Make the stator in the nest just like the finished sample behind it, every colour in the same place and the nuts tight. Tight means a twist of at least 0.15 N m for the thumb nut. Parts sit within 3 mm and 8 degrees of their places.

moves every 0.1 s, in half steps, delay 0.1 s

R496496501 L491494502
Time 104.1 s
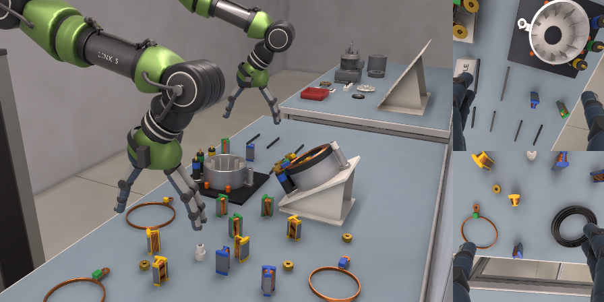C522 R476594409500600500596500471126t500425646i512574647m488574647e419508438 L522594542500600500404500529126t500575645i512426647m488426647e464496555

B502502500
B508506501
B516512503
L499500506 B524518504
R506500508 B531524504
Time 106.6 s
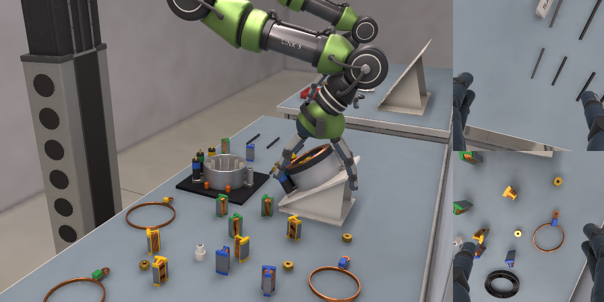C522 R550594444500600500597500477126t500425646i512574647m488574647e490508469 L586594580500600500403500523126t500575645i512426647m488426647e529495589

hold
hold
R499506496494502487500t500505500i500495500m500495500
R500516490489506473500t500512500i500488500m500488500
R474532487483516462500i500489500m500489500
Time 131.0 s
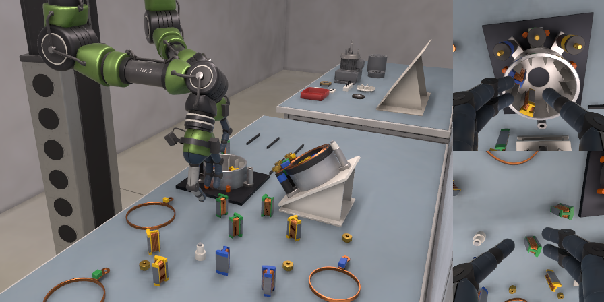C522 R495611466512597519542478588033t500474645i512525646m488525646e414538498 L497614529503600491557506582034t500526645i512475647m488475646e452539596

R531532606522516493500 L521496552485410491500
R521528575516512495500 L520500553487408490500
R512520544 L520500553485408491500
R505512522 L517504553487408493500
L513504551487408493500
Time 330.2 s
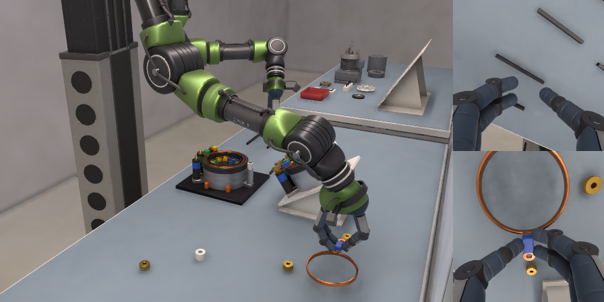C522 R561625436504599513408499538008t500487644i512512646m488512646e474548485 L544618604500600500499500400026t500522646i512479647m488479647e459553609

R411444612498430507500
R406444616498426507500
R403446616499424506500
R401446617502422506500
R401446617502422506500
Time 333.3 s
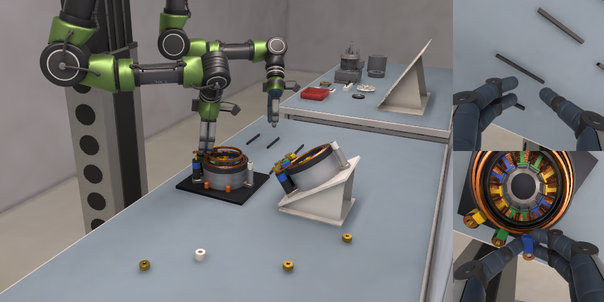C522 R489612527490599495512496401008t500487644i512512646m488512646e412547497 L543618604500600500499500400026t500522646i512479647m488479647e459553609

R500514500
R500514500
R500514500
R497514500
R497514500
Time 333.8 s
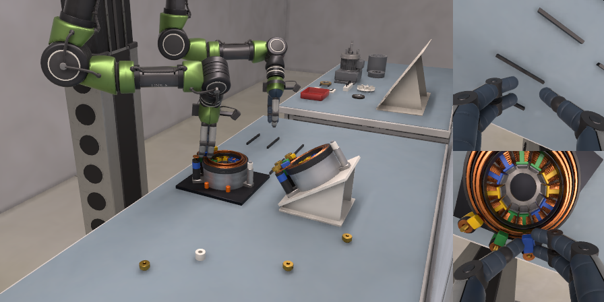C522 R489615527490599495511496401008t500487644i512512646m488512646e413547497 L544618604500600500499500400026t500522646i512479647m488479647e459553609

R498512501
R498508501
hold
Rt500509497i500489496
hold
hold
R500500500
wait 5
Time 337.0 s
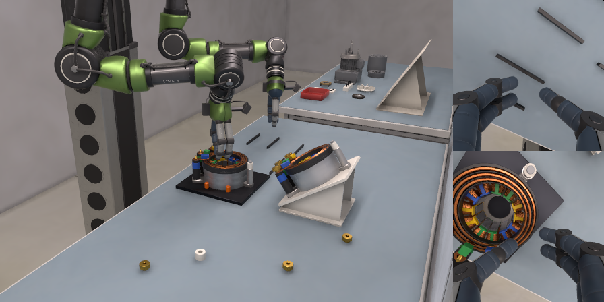C522 R501611514503599487538487408027t500477645i512521646m488522646e420550503 L544618604500600500499500400026t500522646i512479647m488479647e459553609

R558548387481430482500
R551552390481426489500
R546552391481424495500
R544548391483422501500
R542540389484420505500
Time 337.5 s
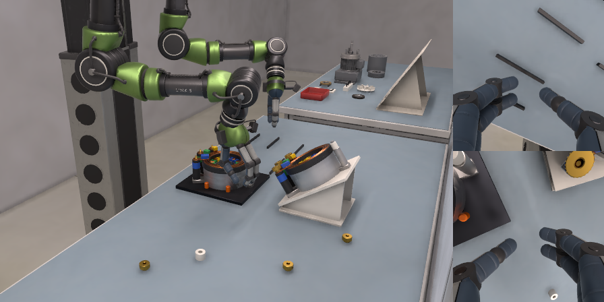C522 R515620490523596482574471440028t500477645i512522646m488522646e431552507 L544618604500600500499500400026t500522646i512479647m488479647e459553609

R541532388484416512500
R543524387485414517500
R544516385489412522500
R545508383490412523500
R543504381493410526500
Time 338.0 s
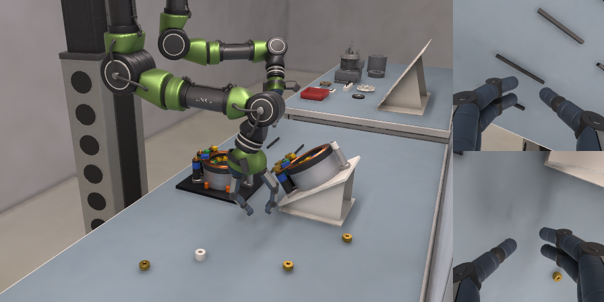C522 R524627468525596488596474494028t500477645i512522646m488522646e448554503 L544618604500600500499500400026t500522646i512479647m488479647e459553609

R543500381494410528500
R542498382497410528500
R539496385498412530500
R533500397500422528500
R527504415500434523500
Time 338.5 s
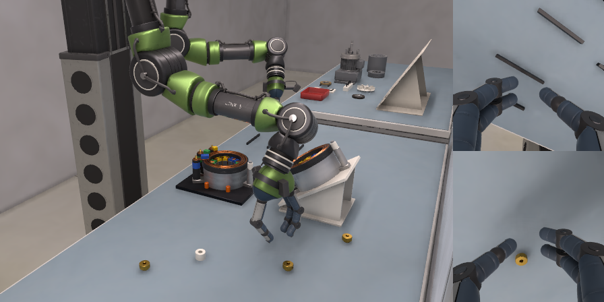C522 R533627444511599498584492553028t500477645i512522646m488522646e467551493 L544618604500600500499500400026t500522646i512479647m488479647e459553609

R516506443500454516500
R508506468499472508500
R503504488
hold
hold
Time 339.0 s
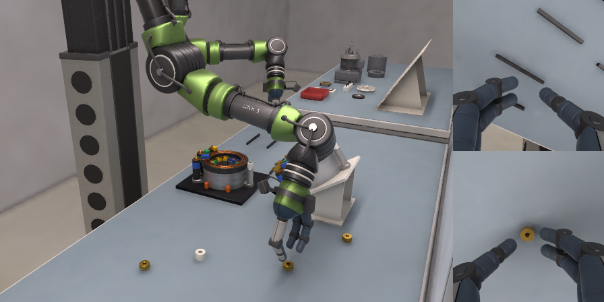C522 R537628432500600501564500577028t500477645i512522646m488522646e476548487 L544618604500600500499500400026t500522646i512479647m488479647e459553609

R500500500
hold
hold
R497512500
R496526498
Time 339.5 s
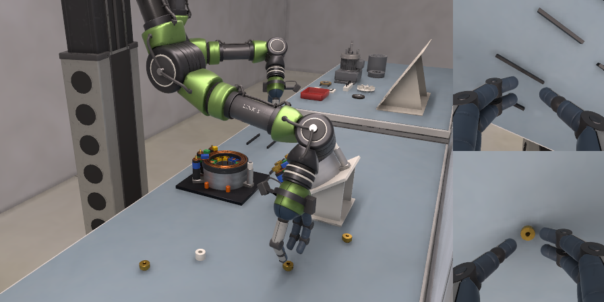C522 R537629432500600500563500578028t500477645i512522646m488522646e476548487 L544618604500600500499500400026t500522646i512479647m488479647e459553609

R496534498
R499534498
R498528501
R498522501
R498512501
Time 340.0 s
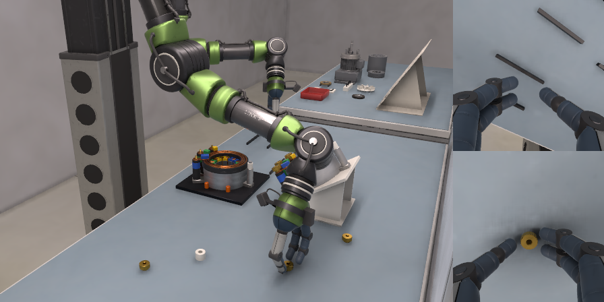C522 R537635432500600500563500578028t500477645i512522646m488522646e478547485 L544618604500600500499500400026t500522646i512479647m488479647e459553609

hold
hold
R498500501t500504500i500496500m500497500
Rt500505500i500495500m500496500
hold
Rt500505500i500495500m500496500
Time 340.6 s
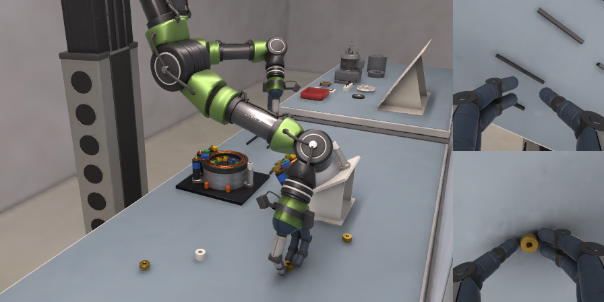C522 R537636432500600500563500577023t500479645i512519647m488520646e479546485 L544618604500600500499500400026t500522646i512479647m488479647e459553609

Rt500505500i500495500m500496500
Rt500505500i500495500m500496500
Rt500501500i500499500m500496500
Rm500496501
Ri500500499m500496500
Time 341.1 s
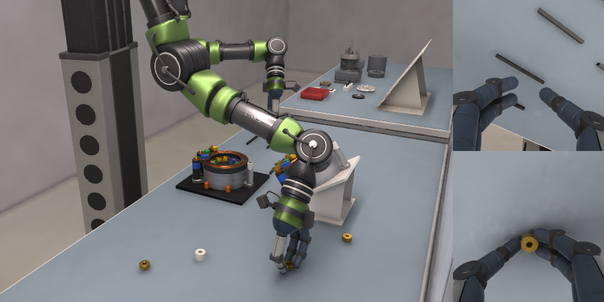C522 R537636431500600500563500577015t500483646i512515647m488515646e479546485 L544618604500600500499500400026t500522646i512479647m488479647e459553609

Rt500502500i500498500m500500499
Rt500506498i500495499m500498499
Rt500510496i500492497m500495497
Rt500512495i500491496m500492497
hold
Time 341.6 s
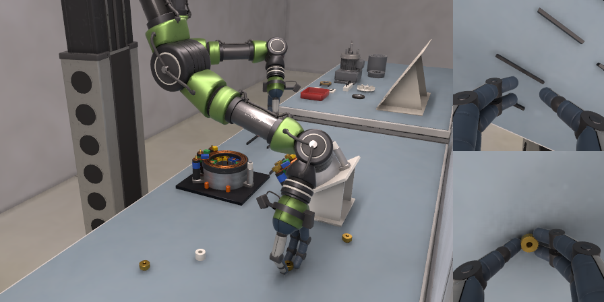C522 R537636432500600500563500578013t500484645i512514647m488513646e479546485 L544618604500600500499500400026t500522646i512479647m488479647e459553609

Ri500491497
hold
hold
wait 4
R497496500
R497490500
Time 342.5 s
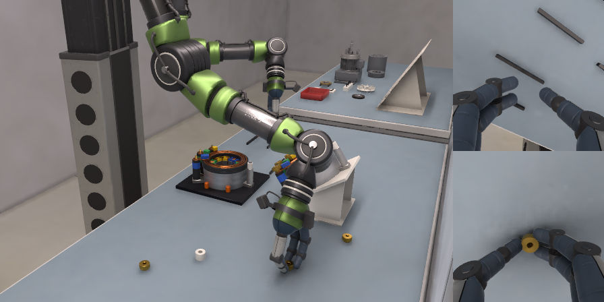C522 R537637432500600500563500577012t500485645i512514646m488513646e479546485 L544618604500600500499500400026t500522646i512479647m488479647e459553609

R498476501
R499462506500498500500
R493454523498490501500
R487454548500480503500
R479458583500464503500
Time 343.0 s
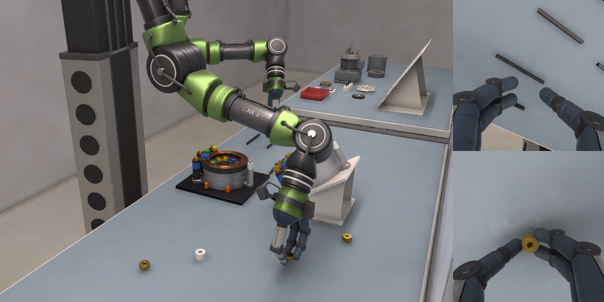C522 R536631433500600500561500579012t500485645i512514647m488513646e476548487 L544618604500600500499500400026t500522646i512479647m488479647e459553609

R470462613500448503500
R460466636501436504500
R455466649501430504500
R450466652501426504500
R449466654501424504500
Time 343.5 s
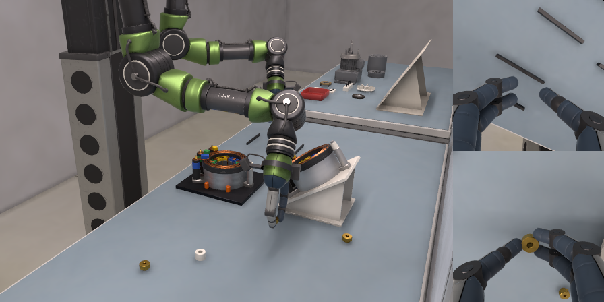C522 R530623458497600499526502597011t500485645i512514647m488513646e457553500 L544618604500600500499500400026t500522646i512479647m488479647e459553609

R447464652501420504500
R446464650502418503500
R443462650504416502500
R442462649504414502500t500509497m500492497
R440464645504412502500
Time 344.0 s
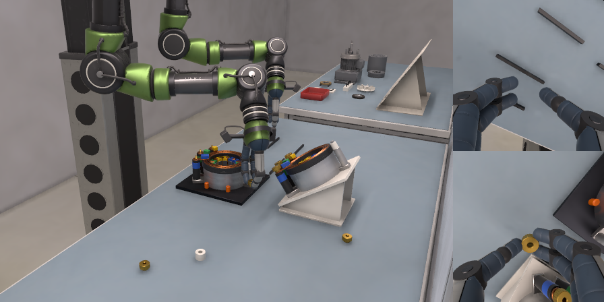C522 R519616489496600497470502595011t500485645i512514647m488513646e433553503 L544618604500600500499500400026t500522646i512479647m488479647e459553609

R440468643506410501500
R439472638506410501500
R438476637508408501500
R438480634507408499500
R438484631507408499500
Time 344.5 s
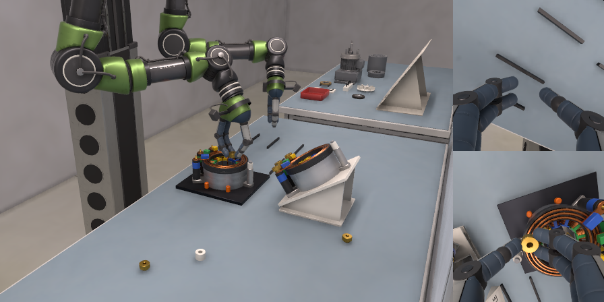C522 R507610518497600496419500559012t500485645i512514646m488513646e420549490 L544618604500600500499500400026t500522646i512479647m488479647e459553609

R439490628507410499500
R438496621507414499500
R444508603506426501500
R455518582504442499500
R470522552504464499500
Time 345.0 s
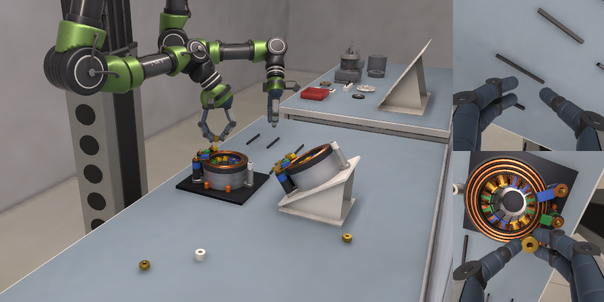C522 R496609542500600498400500504012t500485645i512514646m488513646e425547476 L544618604500600500499500400026t500522646i512479647m488479647e459553609

R482520529503480500500
R493514513
hold
R498502501
hold
